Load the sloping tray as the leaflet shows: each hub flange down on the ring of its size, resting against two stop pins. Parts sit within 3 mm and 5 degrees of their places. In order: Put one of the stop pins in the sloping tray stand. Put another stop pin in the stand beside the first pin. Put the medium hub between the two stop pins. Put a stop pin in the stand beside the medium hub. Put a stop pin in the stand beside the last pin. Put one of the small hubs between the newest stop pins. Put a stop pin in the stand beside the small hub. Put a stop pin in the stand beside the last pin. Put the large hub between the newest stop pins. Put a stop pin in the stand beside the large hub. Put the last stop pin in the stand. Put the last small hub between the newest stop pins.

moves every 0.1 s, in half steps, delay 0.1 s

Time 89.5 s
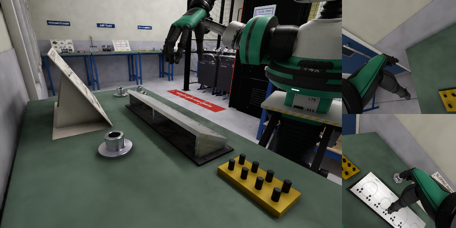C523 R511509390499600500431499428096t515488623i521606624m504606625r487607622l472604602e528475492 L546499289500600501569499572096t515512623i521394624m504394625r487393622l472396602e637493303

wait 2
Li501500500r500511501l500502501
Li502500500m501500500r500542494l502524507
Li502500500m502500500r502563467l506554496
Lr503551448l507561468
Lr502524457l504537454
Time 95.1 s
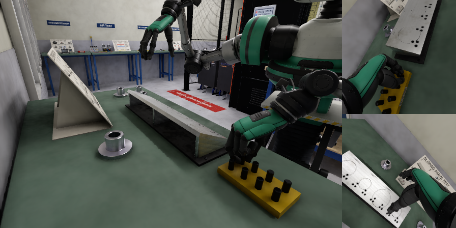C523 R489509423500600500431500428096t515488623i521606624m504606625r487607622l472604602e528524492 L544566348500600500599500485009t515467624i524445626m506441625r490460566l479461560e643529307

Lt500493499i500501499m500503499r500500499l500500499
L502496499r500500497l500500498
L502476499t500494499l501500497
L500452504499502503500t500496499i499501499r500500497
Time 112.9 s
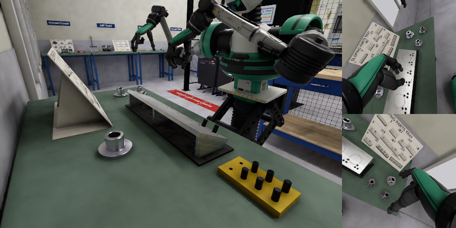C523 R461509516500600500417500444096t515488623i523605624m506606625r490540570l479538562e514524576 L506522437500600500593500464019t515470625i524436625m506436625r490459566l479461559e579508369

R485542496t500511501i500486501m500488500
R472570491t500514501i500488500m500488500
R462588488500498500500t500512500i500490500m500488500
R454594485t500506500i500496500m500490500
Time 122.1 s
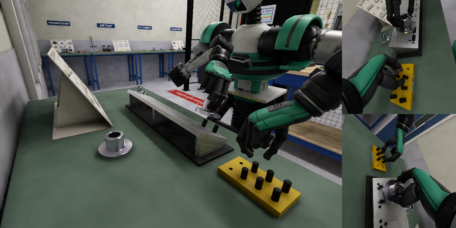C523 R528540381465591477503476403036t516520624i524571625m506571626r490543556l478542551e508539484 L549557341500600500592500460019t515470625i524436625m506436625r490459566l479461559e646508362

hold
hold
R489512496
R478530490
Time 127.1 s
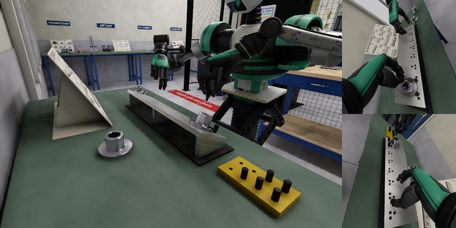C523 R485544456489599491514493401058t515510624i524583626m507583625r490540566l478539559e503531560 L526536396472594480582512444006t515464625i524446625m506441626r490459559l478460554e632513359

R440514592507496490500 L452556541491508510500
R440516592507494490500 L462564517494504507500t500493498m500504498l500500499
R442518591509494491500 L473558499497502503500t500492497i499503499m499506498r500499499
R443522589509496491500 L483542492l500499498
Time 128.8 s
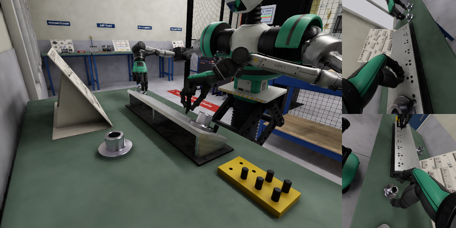C523 R462556493500600500519500402058t515510624i524583626m507583625r490540566l478539559e511522574 L515552402465591476579514440005t515464625i524446625m506441626r490458559l478459554e624523361

L504508498
L504510498
L504510498
L499510498
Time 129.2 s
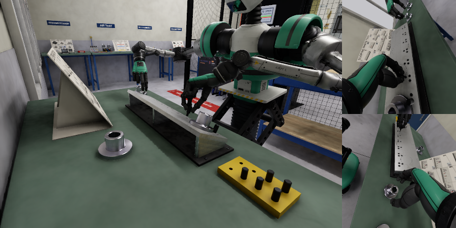C523 R462556493500600500519500402058t515510624i524583626m507583625r490540566l478539559e511522574 L516554402465591477579515440005t515464625i524446625m506441626r490458559l478459554e625523361

L497510499
L497510497
L497510497
L497510497
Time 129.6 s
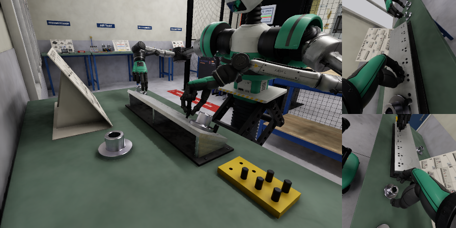C523 R462556493500600500519500402058t515510624i524583626m507583625r490540566l478539559e511522574 L516556402465591476579515440005t515464625i524446625m506441626r490458559l478459554e625524361

L497510497
hold
hold
hold
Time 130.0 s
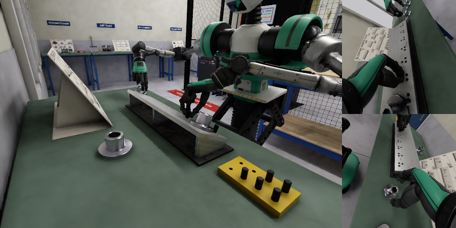C523 R462556493500600500519500402058t515510624i524583626m507583625r490540566l478539559e511522574 L515558401465591477579515440005t515464625i524446625m506441626r490458559l478459554e625524361

L500502500t499497499i500501500m500502499
Lt499500500i500501500m500501500
Lt500501500i500499500m500499500
L501494502t500502500i500498500m500498500
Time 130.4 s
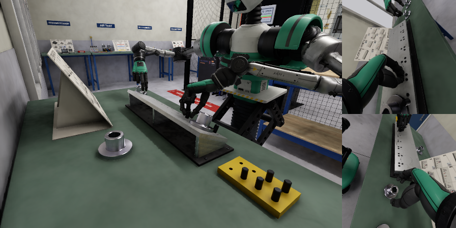C523 R462556493500600500519500402058t515510624i524583626m507583625r490540566l478539559e511522574 L515558401465591477579514440007t515465625i524446626m506440626r490458559l478459554e625524361

L510474507t500502500i500497500m500497500
L519450509t500503500i500496500m500497500
L531432495503498497500t500505500i500491500m500495500r500500502l500500502
L539426474506498493500m500498500r500501504l501502503
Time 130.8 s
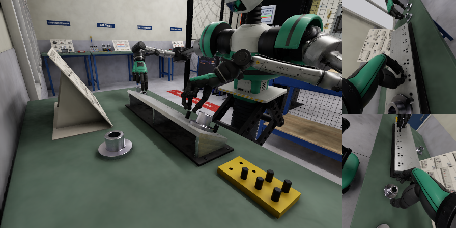C523 R462556493500600500519500402058t515510624i524583626m507583625r490540566l478539559e511522574 L517551402465591477578515440013t515468625i524443625m506437626r490458559l478459554e626523361

L541436440508496488500t500502500r500501504
L537454411511496486500r500502503l501501503
L534472393513494485500r500501503l500500502
L532486390512494484500l500500502
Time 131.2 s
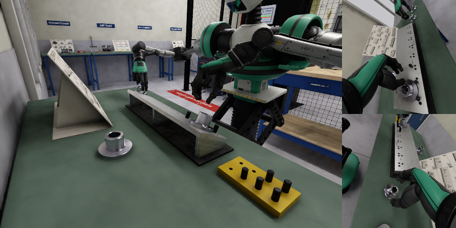C523 R462556493500600500519500402058t515510624i524583626m507583625r490540566l478539559e511522574 L526540386474595482582512444020t515471625i524436626m506436626r490460564l479461558e637511360

L529500389512494484500
L528510389512494484500l500500501
L528520389511494484500
L529526393511496484500
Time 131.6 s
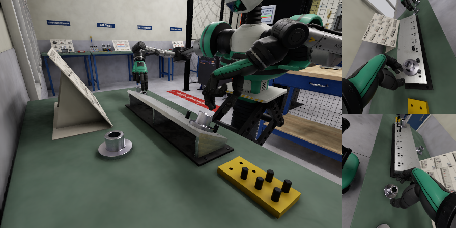C523 R462556493500600500519500402058t515510624i524583626m507583625r490540566l478539559e511522574 L532541366484598489585508447020t515471625i524436626m506436626r490460566l479461559e640509361

L528536396511496484500e485506496
L525544399511494484500e478510494
L524550406509494485500e474516496
L521552419508496488500e472518497
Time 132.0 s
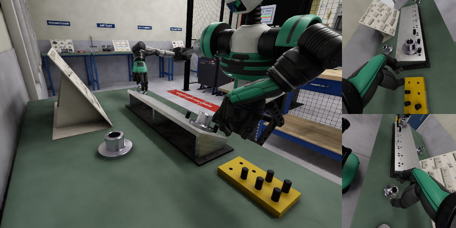C523 R462556493500600500519500402058t515510624i524583626m507583625r490540566l478539559e511522574 L538549345495600497587503451020t515471625i524436626m506436626r490460566l479461559e638511360

L515558445
L509564470
L502556490499500498500
L501544497
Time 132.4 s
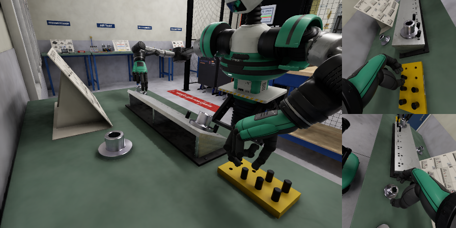C523 R462556493500600500519500402058t515510624i524583626m507583625r490540566l478539559e511522574 L541562335500600500587500452020t515471625i524436626m506436626r490460566l479461559e633515360

L500524500
hold
hold
hold
L501500502t500493500i499506500m500506500
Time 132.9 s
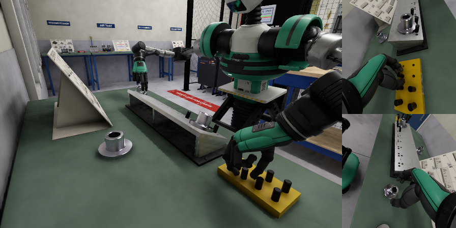C523 R462556493500600500519500402058t515510624i524583626m507583625r490540566l478539559e511522574 L541565335500600500588500452020t515471625i524436626m506436626r490460566l479461559e633516360

hold
L500500500t500493500i500506500m500506500
Lt500494499i500506499m500506499
Lt500499499i500506500m500501499
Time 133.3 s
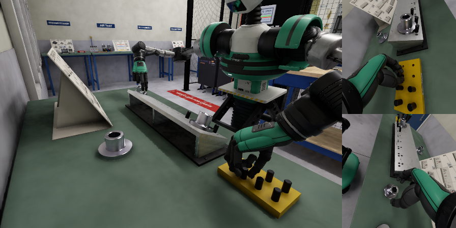C523 R462556493500600500519500402058t515510624i524583626m507583625r490540566l478539559e511522574 L541565335500600500588500452008t515465625i524443626m506441626r490460566l479461559e633516360

Li500505500
Lt500494498i500500499m500504498
L500500500t501489497i499501498m500506498r500500498l500500498
Lt501491498i499499499m500505499r500500497l501500497
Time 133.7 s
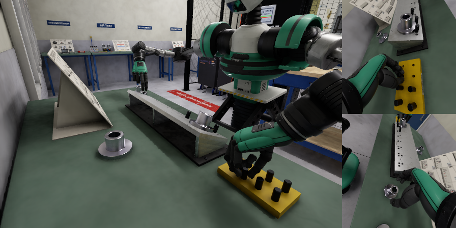C523 R462556493500600500519500402058t515510624i524583626m507583625r490540566l478539559e511522574 L541565335500600500588500452006t515464624i524445625m506441626r490460565l479461559e633516360

Li499501500
Lt500494499m500505498r500500497l501499497
Li500503499
hold
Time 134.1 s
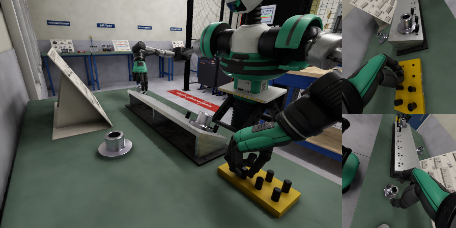C523 R462556493500600500519500402058t515510624i524583626m507583625r490540566l478539559e511522574 L541565335500600500588500452006t515464625i523444625m506441626r490460561l479460555e633516360

Lt500493498r500499498l500499499
Lm500505498
Lt500492498l500500499
L500486500r499499499l500500499
L500462500
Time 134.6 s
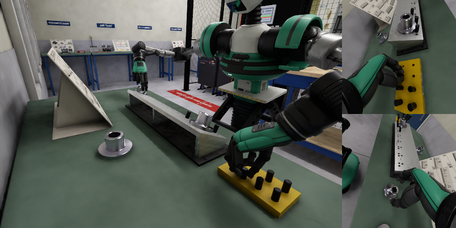C523 R462556493500600500519500402058t515510624i524583626m507583625r490540566l478539559e511522574 L541565335500600500588500452005t515464625i524445625m506441626r490459560l479459554e633516360

L500432511499502503500t500492497
L503412527497504503500m500506497r500500499
L506410552493508505500
L508424577491512509500l500500499
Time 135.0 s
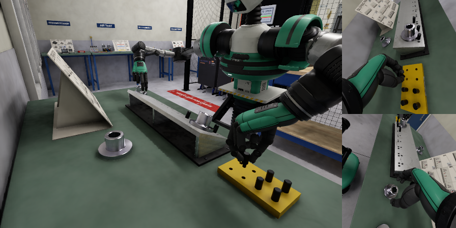C523 R462556493500600500519500402058t515510624i524583626m507583625r490540566l478539559e511522574 L541551338498600498587501450005t515464625i524445625m507441626r490458559l478459553e636512360

L505444596489514509500t500491498m499506498r500499499
L501462607490516511500
L490472611490516511500
L480482612491516510500
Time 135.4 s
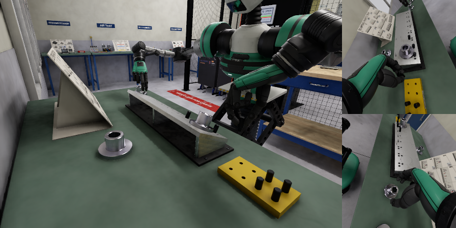C523 R462556493500600500519500402058t515510624i524583626m507583625r490540566l478539559e511522574 L541540358490599490581502441005t515463625i524445625m506441626r490458558l478459553e644507361

L468488610491516510500e487500495
L460492607490516511500e472512491
L455494605490516511500
L451498602490516511500
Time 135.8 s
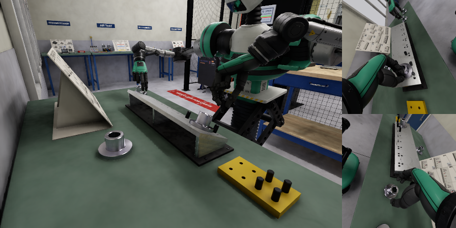C523 R462556493500600500519500402058t515510624i524583626m507583625r490540566l478539559e511522574 L535538378483597485575503433005t515463625i524444625m506441626r490458558l478459553e641507360

L448502600490516511500
L443506598490514511500
L439512595490514511500
L438520593490516511500
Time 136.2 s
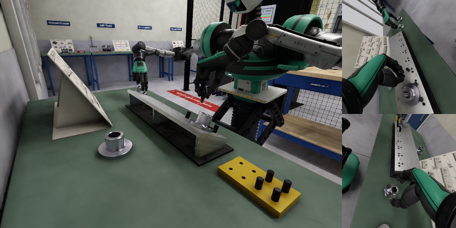C523 R462556493500600500519500402058t515510624i524583626m507583625r490540566l478539559e511522574 L523539401473594479566502425005t515463625i524444625m506441626r490458558l478459553e620517359

L442534576490514511500
L445546553492510508500
L458552528e463524514
L473546508499502503500e486516508
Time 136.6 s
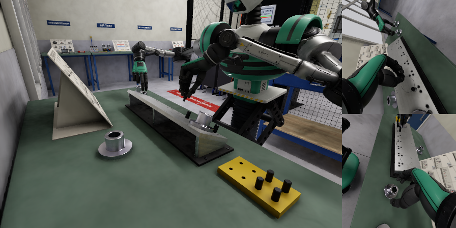C523 R462556493500600500519500402058t515510624i524583626m507583625r490540566l478539559e511522574 L512545414466591476559501419005t515463625i524444625m506441626r490458558l478459553e608523361

L487532495
L496516495
hold
hold
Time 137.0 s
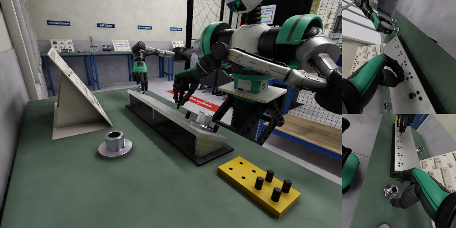C523 R462556493500600500519500402058t515510624i524583626m507583625r490540566l478539559e511522574 L508552415465591476559501419005t515463625i524444625m506441626r490458558l478459553e606525363

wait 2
L499500498
L501504497
L503506497
L502508495
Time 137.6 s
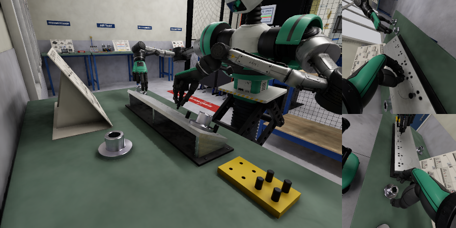C523 R462556493500600500519500402058t515510624i524583626m507583625r490540566l478539559e511522574 L508552414465591476559501419005t515463625i524444625m506441626r490458558l478459553e607526363

L502508495
L502508495
L501508497
L498508496
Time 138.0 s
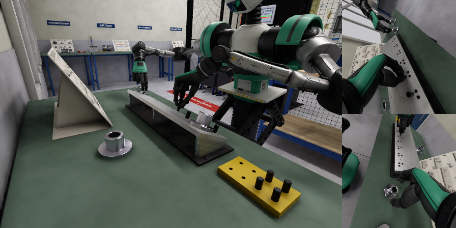C523 R462556493500600500519500402058t515510624i524583626m507583625r490540566l478539559e511522574 L508554413465591476559501419005t515463625i524444625m506441626r490458558l478459553e608526362

L497510497
L497510497
L497510497t499492497m500507497r500500499
L497508497
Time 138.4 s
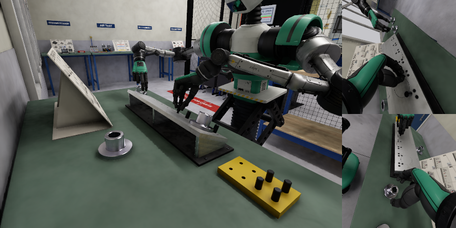C523 R462556493500600500519500402058t515510624i524583626m507583625r490540566l478539559e511522574 L508556413465591476559501419005t515463625i524444625m506441626r490458558l478459553e608527363

L497506499
hold
hold
L500500500
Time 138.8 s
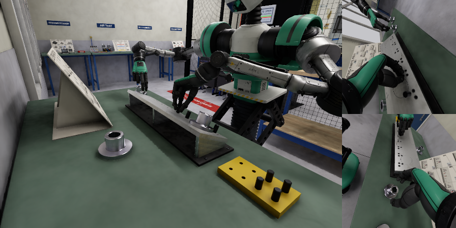C523 R462556493500600500519500402058t515510624i524583626m507583625r490540566l478539559e511522574 L507558412465591476559501419005t515463625i524445625m506441626r490458557l478459552e608527363

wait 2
R501522497t500503500i500497500m500497500 L499502498t499494499i499502500m500505498
R501544493t500505500i500495500m500495500 L497504499t500498499i500501500m500502499
R502548495m500495500 L497502499t500501500i500499500m500499500
R501534497t500505500i500495500m500495500 L500496500i500498500m500498500
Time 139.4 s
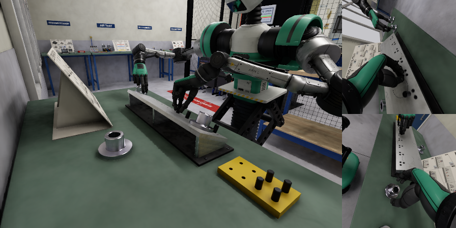C523 R462562492500600500519500402051t515513624i524580626m507580625r490540566l478539559e512525574 L507558412465591476559501419006t515464625i524445625m507441626r490458557l478459552e608527363

R500518500t500504500i500495500m500495500 L506482504t500501500i500497500m500498500
Rt499504500i500494500m500495500 L512468508t500502500i500497500m500497500
Rt499504500i500494500m500495500 L516462511t500506500i500494500m500495500r500501501l500500501
Rt500504500i500494500m500495500 L515466509i500494500r500500502l500500503
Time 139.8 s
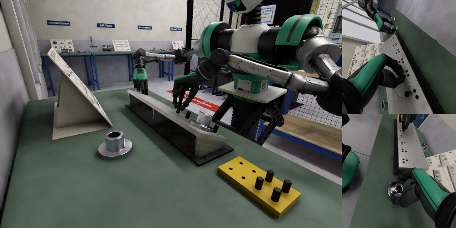C523 R462565492500600500519500402041t515518624i524573626m506574625r490540566l478539559e512526574 L508554413465590476559501419012t515466625i524441625m507438626r490458557l478459552e608526362

Rt500504500i500494500m500495500 L509480505m500498499r500502506l500501503
Rt500504500i500494500m500499500 Ll500500503
R500500500t500504500i500494500m500501500 Lr500500504l500500503
Rt500505500i500499500 Lr500500502
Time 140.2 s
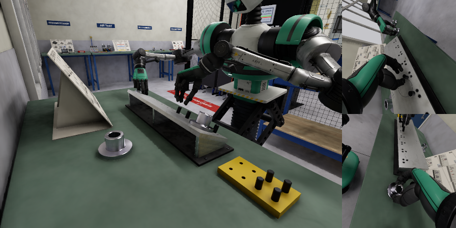C523 R462565492500600500519500402031t515522624i524567626m506570625r490540566l478539559e512526574 L510550414465591476559501419020t515471625i524436625m507435625r490460563l478460556e608525362

Rt500502500 Lr500500502
Rt500506499i499494498m500496499 Ll501500501
Rt501512497i499490497m500493498r500500497l501501498 Lr500500502
Rt501517495i498488496m499491497
